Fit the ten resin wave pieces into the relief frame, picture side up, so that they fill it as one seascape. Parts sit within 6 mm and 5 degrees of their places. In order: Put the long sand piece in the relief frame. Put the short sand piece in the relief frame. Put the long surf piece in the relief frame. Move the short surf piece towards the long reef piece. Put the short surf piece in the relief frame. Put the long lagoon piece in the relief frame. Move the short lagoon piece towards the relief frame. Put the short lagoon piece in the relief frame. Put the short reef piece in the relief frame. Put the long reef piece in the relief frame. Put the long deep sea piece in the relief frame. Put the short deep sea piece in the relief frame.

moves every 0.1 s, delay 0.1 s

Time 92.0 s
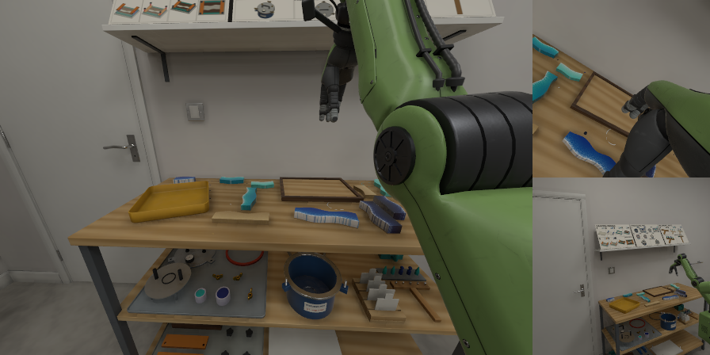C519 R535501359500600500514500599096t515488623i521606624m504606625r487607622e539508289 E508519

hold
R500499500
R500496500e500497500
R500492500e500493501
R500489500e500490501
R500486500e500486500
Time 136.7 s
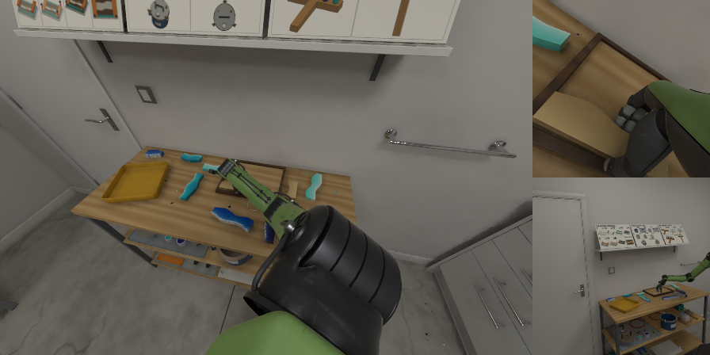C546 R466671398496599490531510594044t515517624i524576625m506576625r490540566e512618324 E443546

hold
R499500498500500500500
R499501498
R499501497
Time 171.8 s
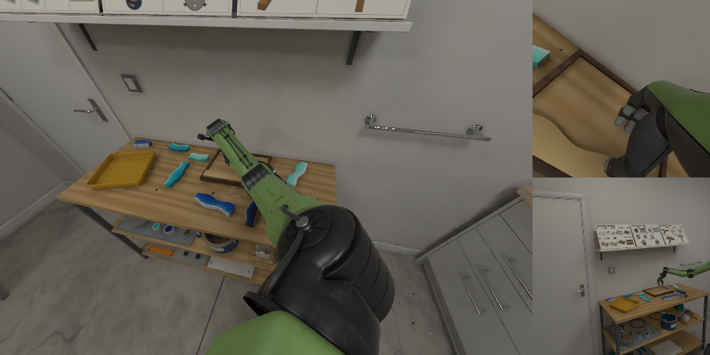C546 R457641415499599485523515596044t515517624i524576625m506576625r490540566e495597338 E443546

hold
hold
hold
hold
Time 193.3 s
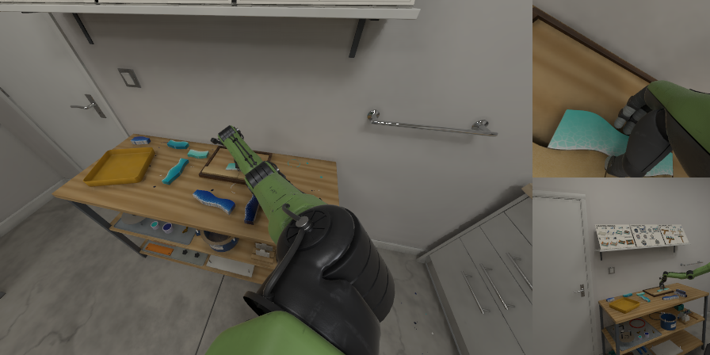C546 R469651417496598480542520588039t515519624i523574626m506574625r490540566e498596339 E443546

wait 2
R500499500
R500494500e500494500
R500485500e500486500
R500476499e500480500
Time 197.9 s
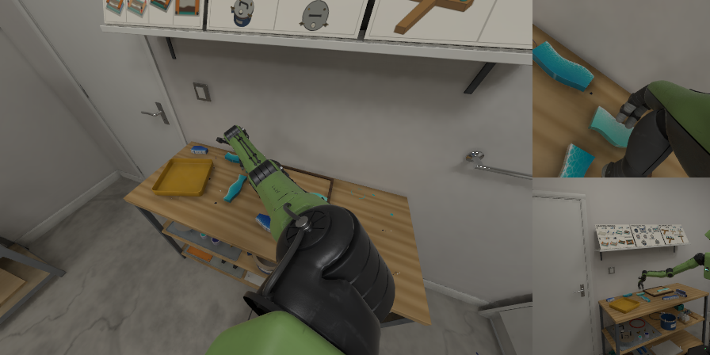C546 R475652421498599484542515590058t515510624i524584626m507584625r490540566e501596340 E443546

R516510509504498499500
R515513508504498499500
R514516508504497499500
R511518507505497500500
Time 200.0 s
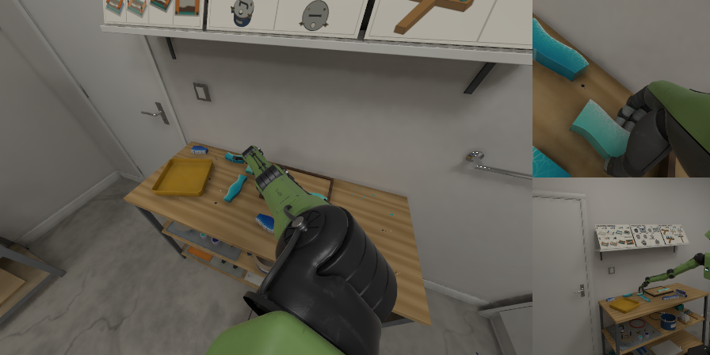C546 R487672429499600500527501596042t515518625i524575625m507575625r490540566e505599339 E443546

Rt504537487i498482496m499483494r500500497
Rr500500497
Rt503537487i499478495m500480494r500500497
Rr500500497
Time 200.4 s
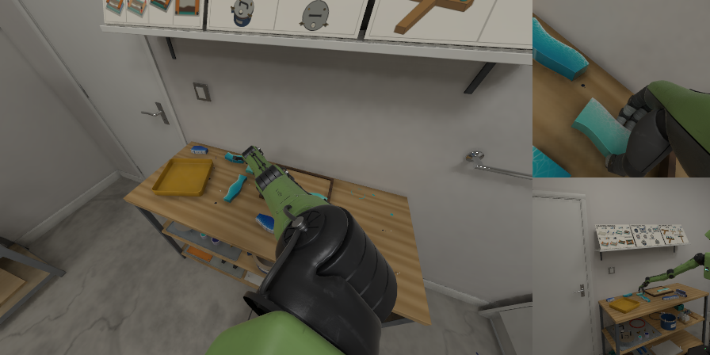C546 R487672429499600500527501596038t515522624i523575625m506575625r490540561e505599339 E443546

Rt503537486r500501497
hold
hold
Rt505538486i497480495r500501498
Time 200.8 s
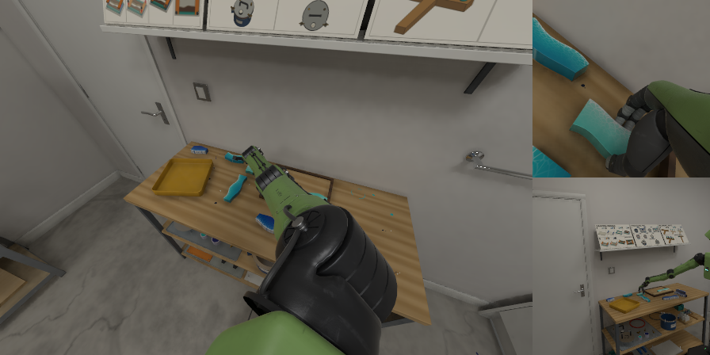C546 R487672429499600500527501596038t514521624i525574625m507574625r490541558e505599339 E443546

hold
hold
R499494499499501499500r500501499
R498488498499501498500
R499479498499502497500
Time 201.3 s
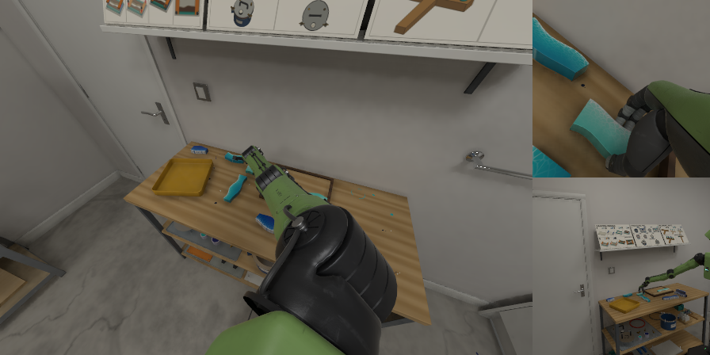C546 R487672428500600499528501596038t514521624i524574625m507574625r490542556e506599339 E443546

R501474499500502497500
R500473502504500498500
R499478504509497500500
R502487503513494501500
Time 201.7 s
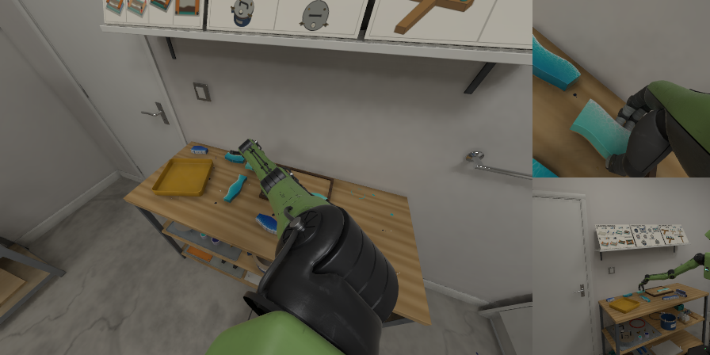C546 R487662428503600501530498596038t514521624i524574625m507574625r490543556e510602338 E443546

R506494502514491501500
R507498498514489502500
R505496495514488502500
R504495490512487502500
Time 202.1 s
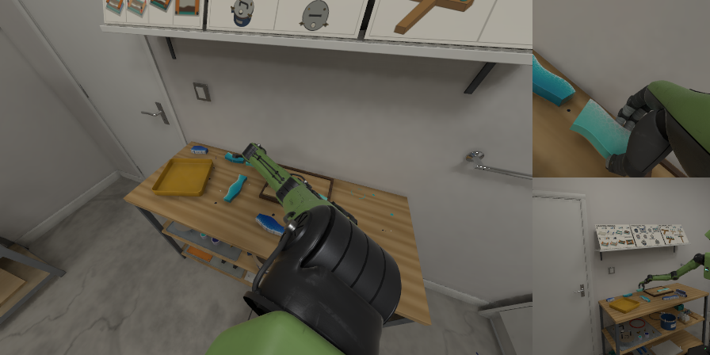C546 R488659430501598520519481596038t514521624i524574625m507574625r490543556e523608334 E443546

R504493487511486502500
R503494483509485502500
R502493481508484501500
R501493477506483500500
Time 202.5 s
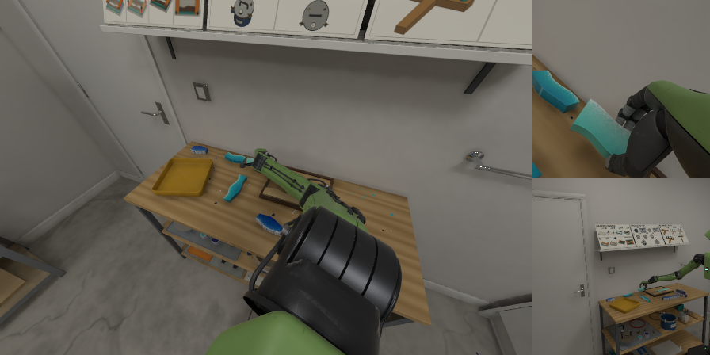C546 R490656425494594535501465594038t514521624i524574625m507574625r490543556e541609329 E443546

R501491475505483500500
R500492472503483499500
R499492471501482498500
R498494472500483498500
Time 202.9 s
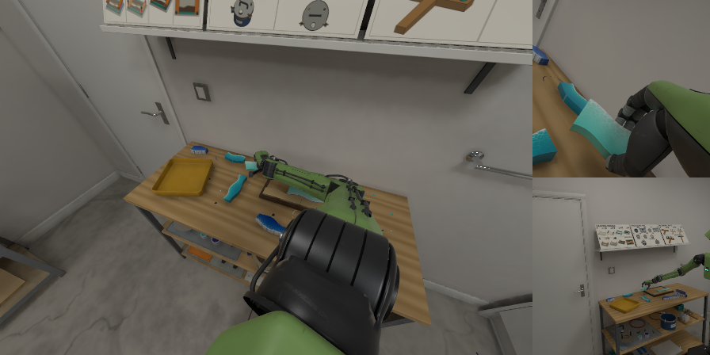C546 R490652416485591539479458588038t514521624i524574625m507574625r490543556e557601328 E443546

R498495475499484498500
R497496477498486497500
R496496477497486496500
R495496477497486496500t506538486m498481493
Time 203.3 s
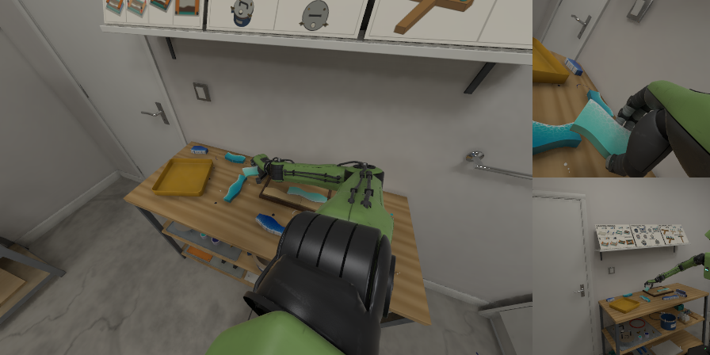C546 R489650405480592534458460581038t514521624i524574625m507574625r490543556e565588330 E443546

R494496477496486495500
R493497476496486495500
R492497475496486494500
R492498476495487494500
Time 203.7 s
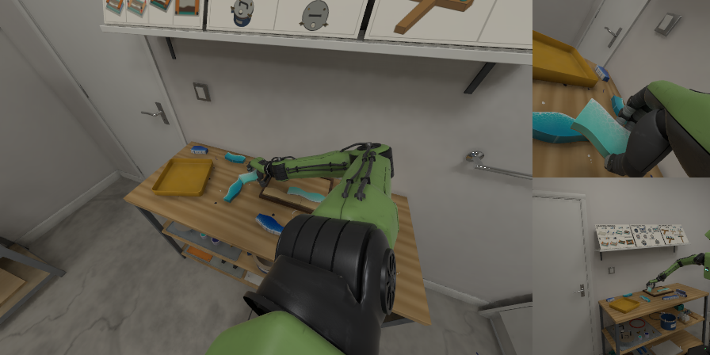C546 R486649395480594526440467573038t516521624i523574625m506573625r490543556e567575335 E443546

R491499477495488494500
R491500478495488494500
R490500479495488494500
R490500478494488494500t503539485
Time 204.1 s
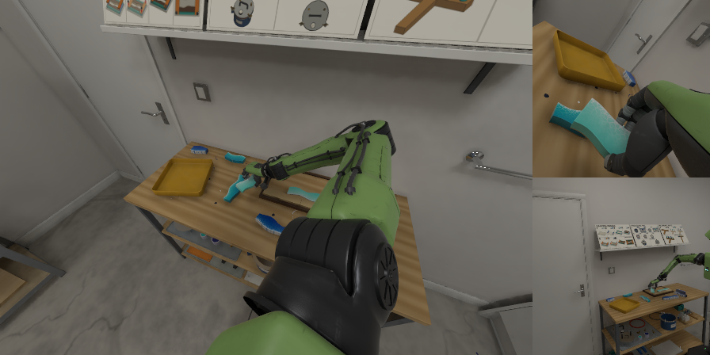C546 R483649386484597517425477563038t516521624i523574625m506573625r490543556e562563340 E443546

R491501477494489493500
R491501477495489493500
R490502477495489493500
R491502479495491494500
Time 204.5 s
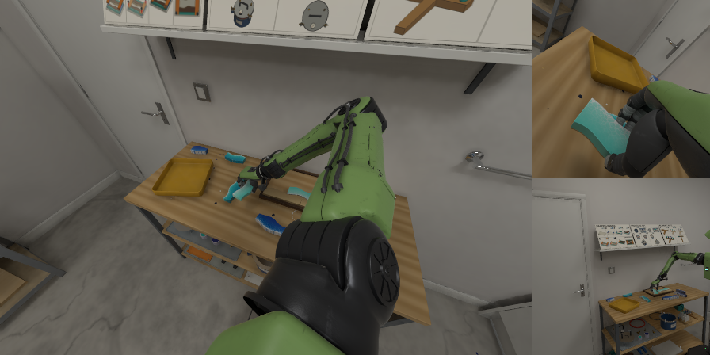C546 R480650376492599507415489551038t516521624i523574625m506573625r490543556e553552345 E443546

R493502482495492495500t502538486
R496502486496494496500
R498502490498495497500
hold
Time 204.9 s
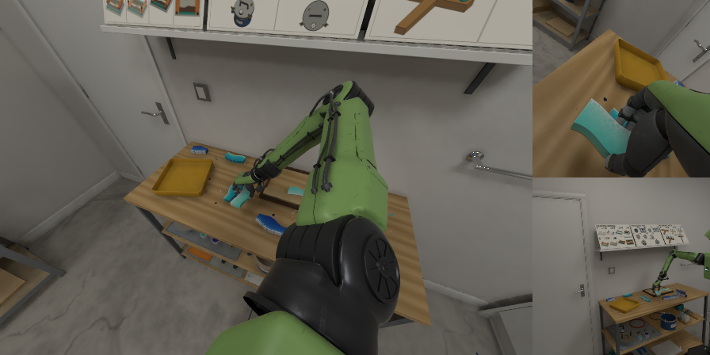C546 R477651368499600500409499541038t515521624i523574625m506573625r490543556e545546348 E443546

R499500498
hold
hold
R499502500
R499508500e498507500
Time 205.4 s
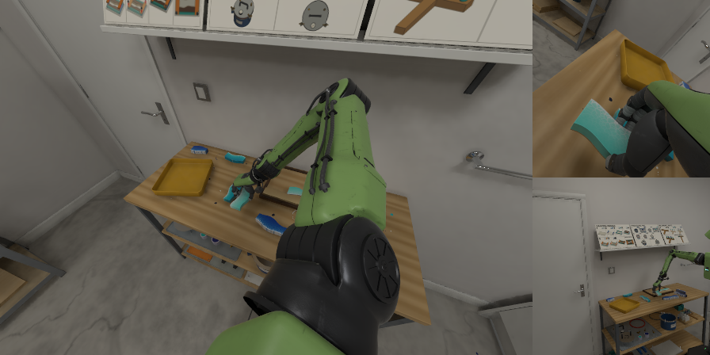C546 R477651367500600499408500539038t515521624i523574625m506573625r490543556e543545349 E443546

R500516500e498516500
R500524500e497520501
R500529500e496522501
R499529500500500500500e496523501
